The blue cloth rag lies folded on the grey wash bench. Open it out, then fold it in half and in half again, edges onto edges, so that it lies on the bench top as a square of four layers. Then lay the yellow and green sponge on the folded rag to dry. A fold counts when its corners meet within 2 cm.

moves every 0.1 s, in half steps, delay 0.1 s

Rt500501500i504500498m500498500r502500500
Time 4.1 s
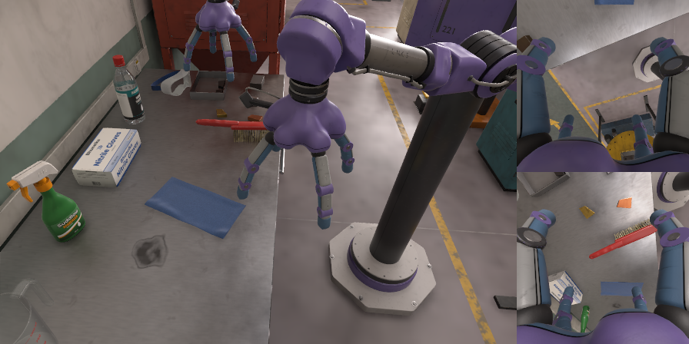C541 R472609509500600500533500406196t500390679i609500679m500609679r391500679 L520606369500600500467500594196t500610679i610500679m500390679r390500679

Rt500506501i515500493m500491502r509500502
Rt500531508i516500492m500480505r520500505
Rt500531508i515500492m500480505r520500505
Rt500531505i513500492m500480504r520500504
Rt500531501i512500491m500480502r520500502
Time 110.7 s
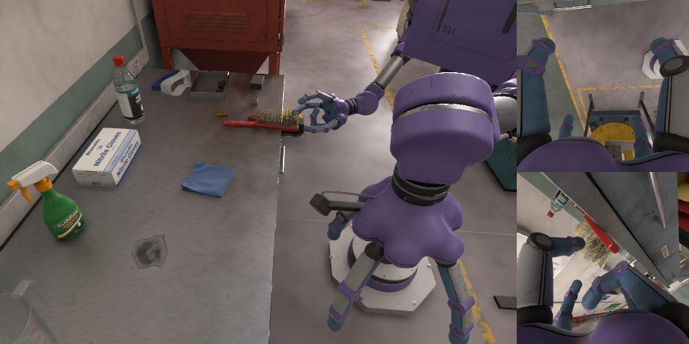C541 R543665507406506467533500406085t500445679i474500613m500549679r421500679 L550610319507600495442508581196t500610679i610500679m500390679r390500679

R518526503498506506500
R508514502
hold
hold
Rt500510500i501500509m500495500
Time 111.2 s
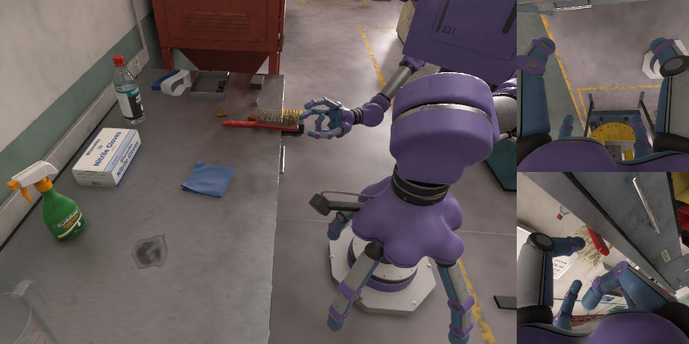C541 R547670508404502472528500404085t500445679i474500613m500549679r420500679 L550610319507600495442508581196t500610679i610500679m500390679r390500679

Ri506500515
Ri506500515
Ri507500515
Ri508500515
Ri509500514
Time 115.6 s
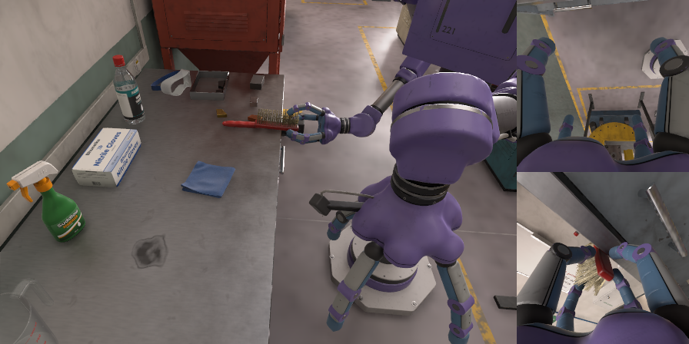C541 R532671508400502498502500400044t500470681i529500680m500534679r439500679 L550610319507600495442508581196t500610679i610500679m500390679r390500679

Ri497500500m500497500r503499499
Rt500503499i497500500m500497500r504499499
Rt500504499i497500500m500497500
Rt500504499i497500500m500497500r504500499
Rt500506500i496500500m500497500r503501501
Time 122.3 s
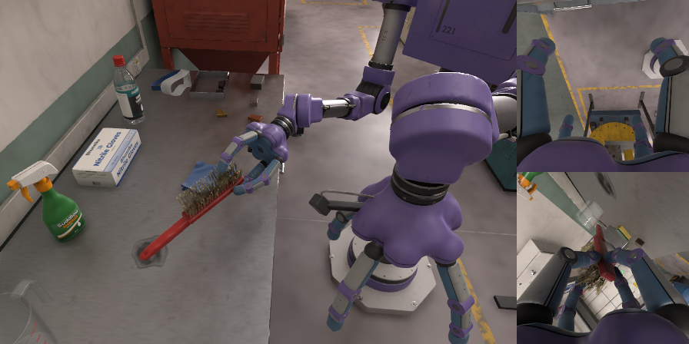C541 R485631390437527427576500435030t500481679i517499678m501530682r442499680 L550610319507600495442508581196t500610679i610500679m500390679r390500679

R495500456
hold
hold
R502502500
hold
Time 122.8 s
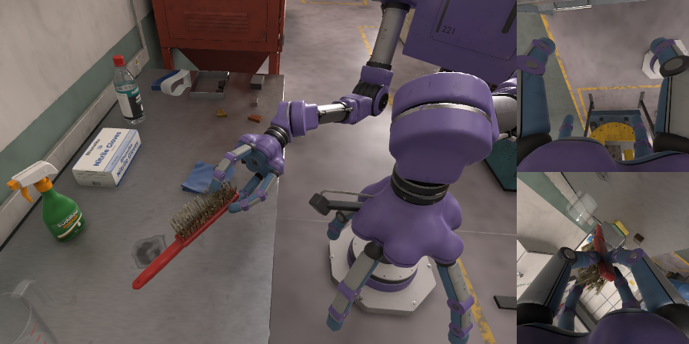C541 R483631379440529425578499438030t500481679i517499678m500530682r442499680 L550610319507600495442508581196t500610679i610500679m500390679r390500679

Rt501514492m492476488
hold
R496498492500498498500
R486496475502492496500
R473492453502486496500
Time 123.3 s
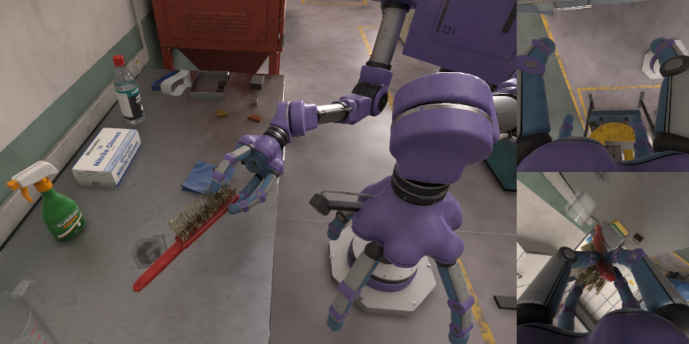C541 R483631377442530425579498439030t500481678i517499678m500530682r442499680 L550610319507600495442508581196t500610679i610500679m500390679r390500679

R466490436504482494500
R466490426504482494500
R473492421504484494500
R479498421506486494500
R485498421506490496500
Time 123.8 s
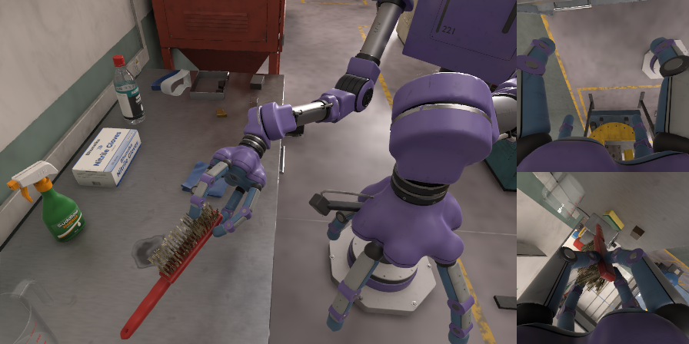C541 R475630359455536418587496450030t500481678i517499678m500530681r442499680 L550610319507600495442508581196t500610679i610500679m500390679r390500679

R489500420506492498500
R493502420504494498500
R496502428504496498500
R499500444
R498498466502498500500
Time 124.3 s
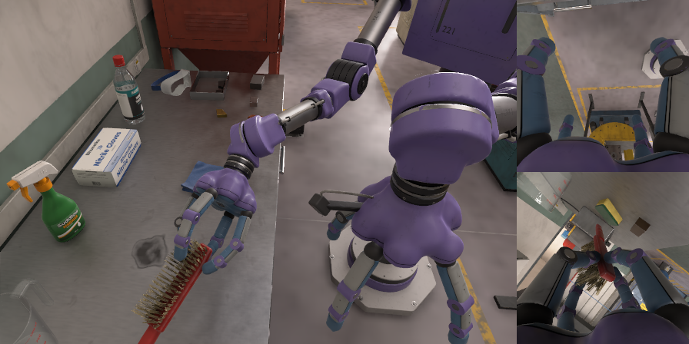C541 R472630339462541418590495456030t500481678i517499678m500530681r442499680 L550610319507600495442508581196t500610679i610500679m500390679r390500679

R499500486t501515493i484496491m493477489r522501494
R500500496500500500500
hold
hold
R498512498502500498500
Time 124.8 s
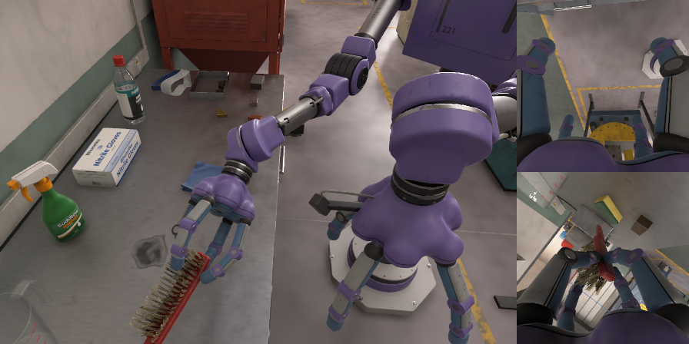C541 R472630336462542418590495456030t500481679i517499678m500530682r442498680 L550610319507600495442508581196t500610679i610500679m500390679r390500679

R498526494504500498500
R496534492504500498500
R496532492504500498500
R496524502504500498500
R499516512504500498500
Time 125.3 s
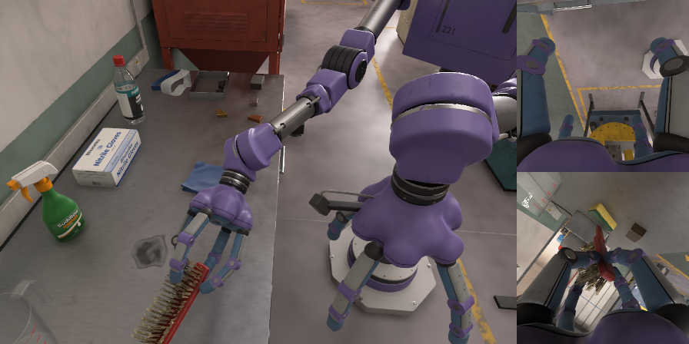C541 R471637334463546419590494456030t500481679i517499678m500530682r442498680 L550610319507600495442508581196t500610679i610500679m500390679r390500679

R501508522504500498500
R502500528504498498500
R504496532504498498500
R504496532504498498500
R504498532504498498500
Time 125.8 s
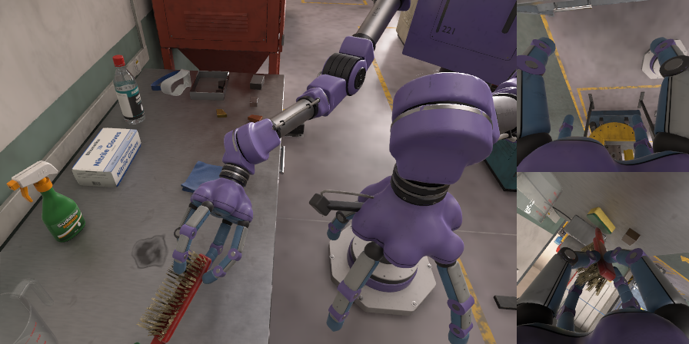C541 R472638341465549420590494457030t500480679i517499678m500530681r442498679 L550610319507600495442508581196t500610679i610500679m500390679r390500679

R502496530
R504496530504498498500
R504494530
R502496532504498498500t501516491i483496490m494477490r522503495
R502496532
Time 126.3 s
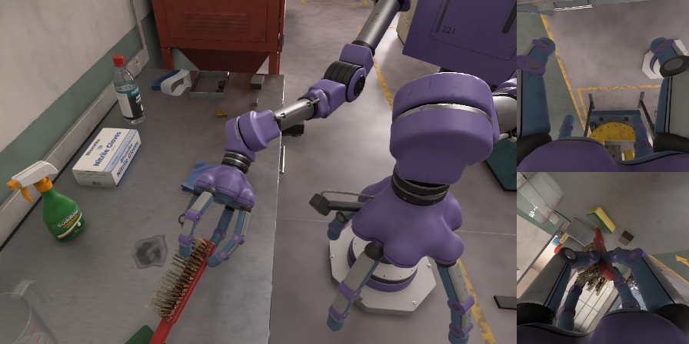C541 R473637349466550420591494458030t500480679i517499678m500530681r442498679 L550610319507600495442508581196t500610679i610500679m500390679r390500679

R502494528504500498500
R503496524504500498500
R503496516
hold
R500500500502500498500
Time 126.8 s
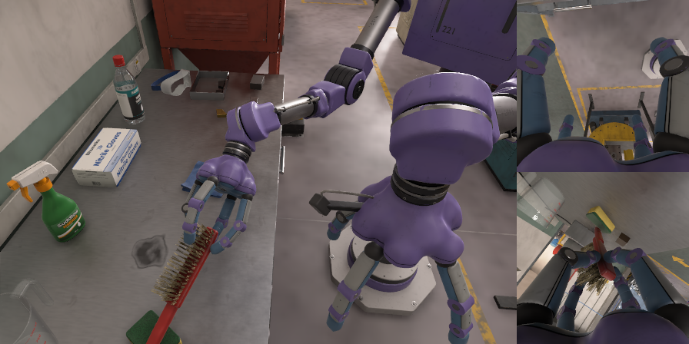C541 R474636355467552421591494458030t500481679i517499678m500530682r442500679 L550610319507600495442508581196t500610679i610500679m500390679r390500679

hold
R498500500504500498500i483497490m494477489r522501495
hold
hold
R503500516
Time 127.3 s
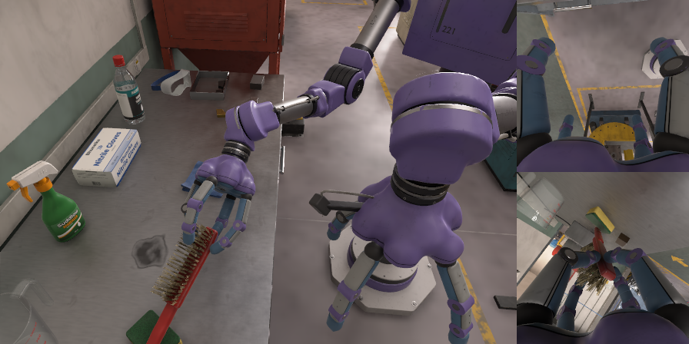C541 R474636355468553421591493458030t500481679i517499678m500530682r442499679 L550610319507600495442508581196t500610679i610500679m500390679r390500679

R506498532
R507498544504500498500
R507498544
R507498544
R507498544504502498500r521500495
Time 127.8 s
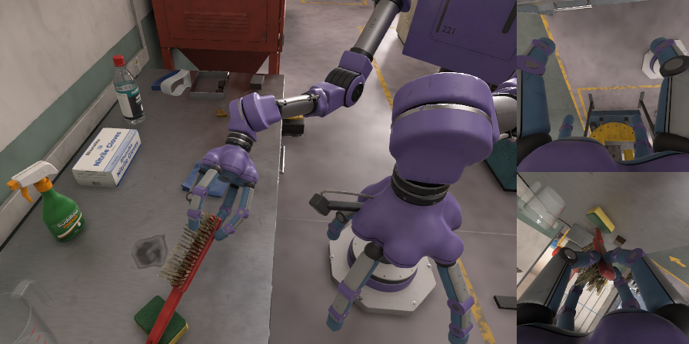C541 R475636364468554422591493458030t500481679i517499678m500530682r442499679 L550610319507600495442508581196t500610679i610500679m500390679r390500679

R507498544
R507498544
R505498544
R505498544504500498500
R507498544
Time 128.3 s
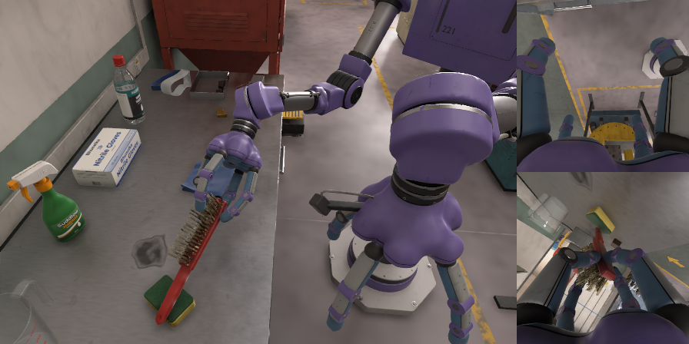C541 R477635376468554423590493457030t500481679i517499678m500530682r442498679 L550610319507600495442508581196t500610679i610500679m500390679r390500679

R506498542504500498500
R506498538
R504498532
R503500520t500517490m495477489r521503495
hold
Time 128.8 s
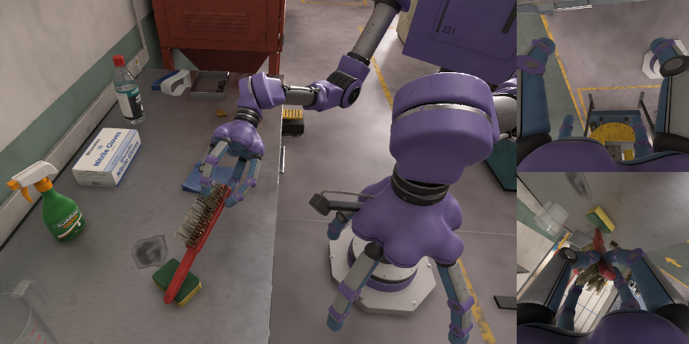C541 R479635386468555423590493457030t500481679i517499678m500530682r442498679 L550610319507600495442508581196t500610679i610500679m500390679r390500679

hold
hold
R500500500504502500500
hold
hold
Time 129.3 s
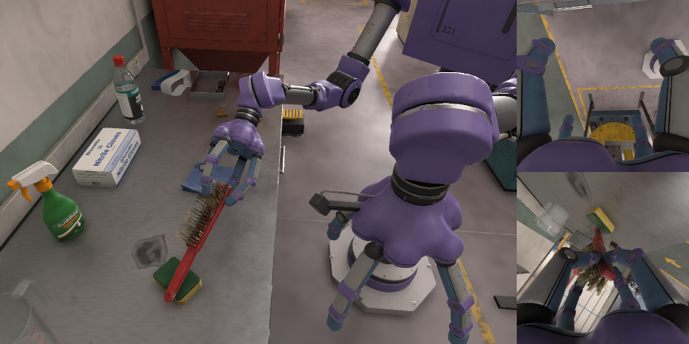C541 R479635386468556424590493457030t500481679i517499678m500530682r442499679 L550610319507600495442508581196t500610679i610500679m500390679r390500679

hold
R507500516502502498500
R516500529502504498500
R522500539
R524500539502504500500i482497489r521501496
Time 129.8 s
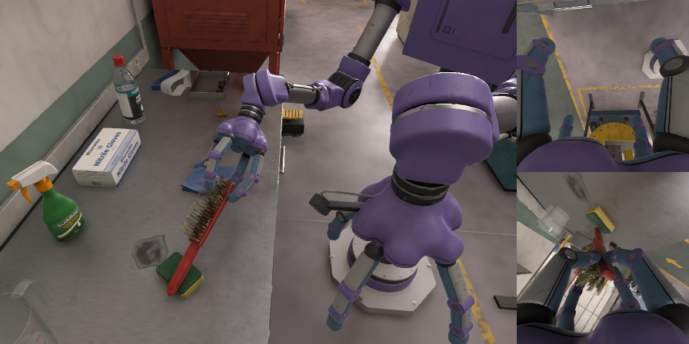C541 R481634390466556424589493455030t500481679i517499678m500530682r442499679 L550610319507600495442508581196t500610679i610500679m500390679r390500679

R524500541
R524500541502504498500
R524502541
R526502539502502498500
R526500539502504500500
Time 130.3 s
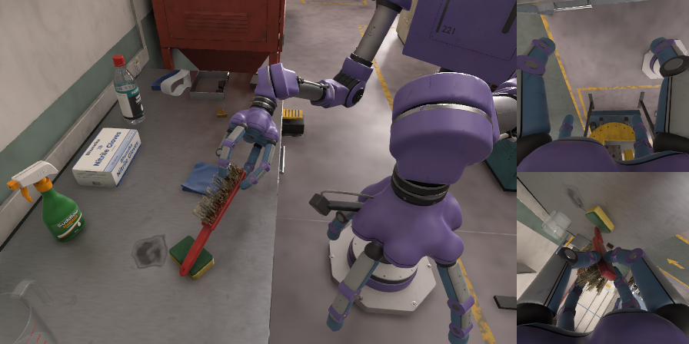C541 R488634400464556425588493453030t500481679i517499678m500530682r442499679 L550610319507600495442508581196t500610679i610500679m500390679r390500679

R526500537
R528500536504504498500
R528502538
R528502538502502498500
R528500536502504498500
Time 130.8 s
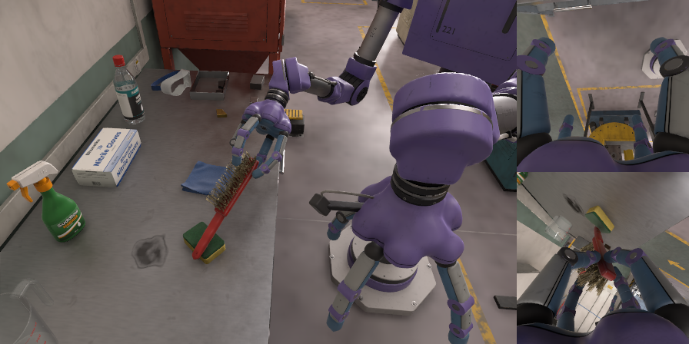C541 R495634410461556427586494450030t500481679i517499678m500530682r442499679 L550610319507600495442508581196t500610679i610500679m500390679r390500679

R528500536
R530500536502502498500
R528502538502502500500
R528502536
R526500533502502498500
